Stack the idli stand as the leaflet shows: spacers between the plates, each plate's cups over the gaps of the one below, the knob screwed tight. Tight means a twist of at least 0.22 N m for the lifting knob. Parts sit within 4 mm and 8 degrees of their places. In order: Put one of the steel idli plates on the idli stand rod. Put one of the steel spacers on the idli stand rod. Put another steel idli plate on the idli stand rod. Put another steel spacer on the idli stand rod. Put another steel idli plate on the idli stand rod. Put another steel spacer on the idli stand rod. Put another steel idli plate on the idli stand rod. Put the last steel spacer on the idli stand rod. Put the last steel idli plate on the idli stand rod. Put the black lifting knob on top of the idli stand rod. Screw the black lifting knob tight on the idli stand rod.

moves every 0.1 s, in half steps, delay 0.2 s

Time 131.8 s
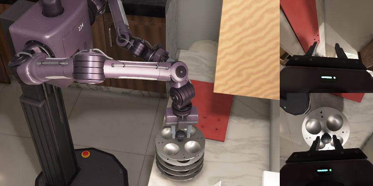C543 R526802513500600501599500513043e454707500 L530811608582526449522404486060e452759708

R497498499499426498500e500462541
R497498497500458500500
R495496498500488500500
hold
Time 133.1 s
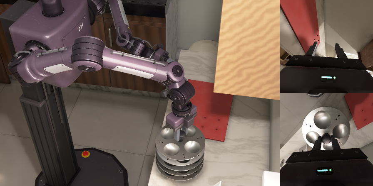C543 R525802512499600500573501569032e453700507 L530811608582526449522404486060e452759708

R498498501502604499500
R498498501502606499500e508548468
R497498499500608500500
R497498499502608499500
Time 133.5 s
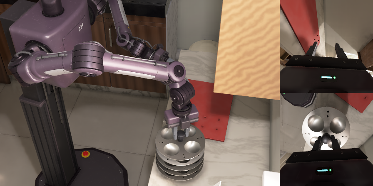C543 R525802512499600500596501529032e454703503 L530811608582526449522404486060e452758708

R497498499501608497500
R497498497500608500500
R497498497500606500500
R497498497499608498500e504512498
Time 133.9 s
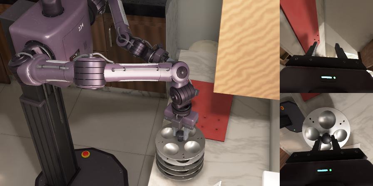C543 R525802513500600501586501449032e454711498 L530811608582526449522404486060e452758708

R497498499499608498500e503504503
R498498496500608500500e502500506
R499498498500608500500e505504507
R499498498499606498500e504502505
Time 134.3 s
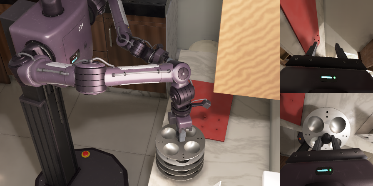C543 R526802513500600501522501402032e455714496 L530811608582526449522404486060e452759708

R497498497500606500500e503504503
R497498497500608500500e504502505
R495498498500608500500e502498506
R495498498500608500500e505502507
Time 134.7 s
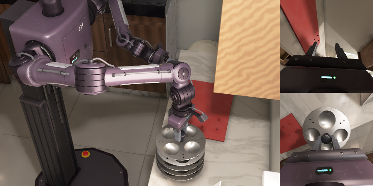C543 R526802513501600500435501424032e455715496 L530811608582526449522404486060e452759708

R496498500500608500500e505504507
R496498500500608500500e505502507
R496498500500608500500e504502505
R494496500500608500500e504502505
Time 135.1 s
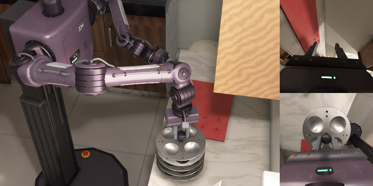C543 R527802512501600500400501496032e455714496 L530811608582526449522404486060e452759708

R494496500500608500500e502500506
R496498500500606500500e505504507
R496498502500606500500e505502507
R496498500500598500500
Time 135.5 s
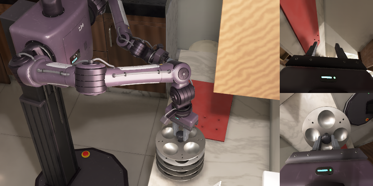C543 R526802512500600499429501571032e454714496 L530811608582527449522404486060e452758708

R496498500500558500500
hold
R498498501500502500500
hold
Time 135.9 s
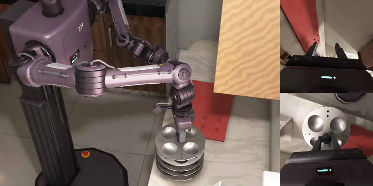C543 R526802512500600499487501599032e455716496 L530811608582526449522404486060e452758708

hold
R497498499500500500514
R497498499500500500511
hold
hold
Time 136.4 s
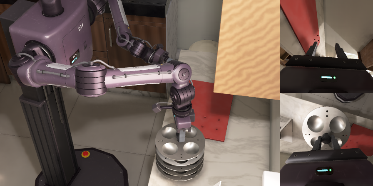C543 R526802512499600499488501599032e455716496 L530811608582526449522404486060e452758708

R496498500500490500500
R496498500500450500500e499486509
R496500500500412500500
R497500499500396500500
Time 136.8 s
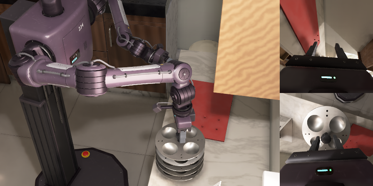C543 R526802512499600499485500599043e455716496 L530811608582526449522404486060e452758708

R497498499500392500500e498476516
R497498499499392498500
R497498499500392500500e500496506
R495500498500392500500
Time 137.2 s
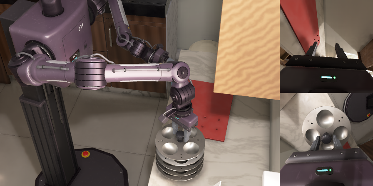C543 R526802512500600499422500563043e455710499 L530811608582526449522404486060e452759708

R497500497500394500500e503506501
R497498499500394500500e504510500
R497500499500392500500e503506501
R496500500500392500500e502500504
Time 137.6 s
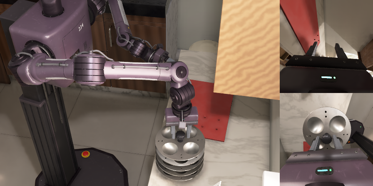C543 R526802512501600499401500486043e454709499 L530811608582526449522404486060e452759708

R496498500500392500500e503504503
R496498500500392500500
R497498497500394500500e502498506
R497498499500392500500e500504500
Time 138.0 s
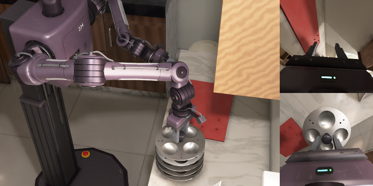C543 R526802513501600500444500417043e454709499 L530811608582526449522404486060e452758708

R497500499502392499500e502508499
R497500499500394500500e504504505
R497498499500394500500e503504503
R496498502500392500500e503504503
